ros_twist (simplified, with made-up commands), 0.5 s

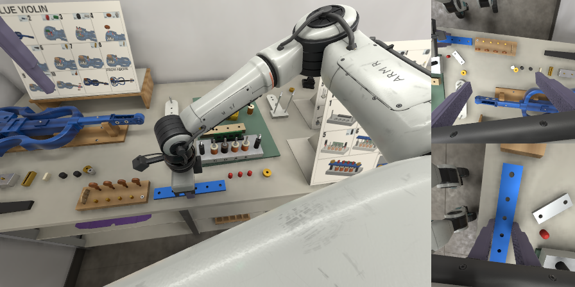R 353 -28 14, 0 0 -100, 97 -24 0, 34. L 482 219 346, 0 0 -100, 0 100 0, 128. Base. Head -22 53. Camera 139 -28 512, 56 -22 -80, -37 -93 0

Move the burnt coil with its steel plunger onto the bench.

right_twist: {linear: {x: 0.000, y: -0.001, z: 0.007}, angular: {x: 0.00, y: 0.00, z: 0.00}}
right_gripper: {position: 0.047}
left_twist: {linear: {x: 0.000, y: 0.000, z: 0.000}, angular: {x: 0.00, y: 0.00, z: 0.00}}
left_gripper: {position: 0.128}
cmd_vel: {linear: {x: 0.000, y: 0.000}, angular: {z: 0.000}}
head: {pan: 0.00, tilt: 0.00}
